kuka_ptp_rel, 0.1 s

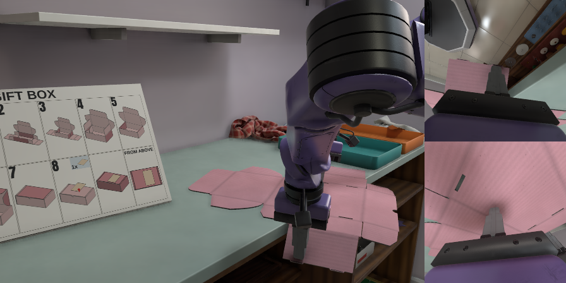R joints 122 10 36 94 -25 -43 -16, 505 -37 818, 0 24 -97, -94 34 8, 0. L joints 123 63 33 128 -78 -56 3, 393 224 781, 8 -19 -98, 94 33 1, 0. Torso joints 682. Base. Camera 50 878 1166, 64 -73 -23, -75 -67 2

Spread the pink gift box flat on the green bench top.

L: PTP_REL {A1 -0.65, A2 -0.67, A3 0.20, A4 -0.29, A5 -0.46, A6 0.58, A7 0.36}
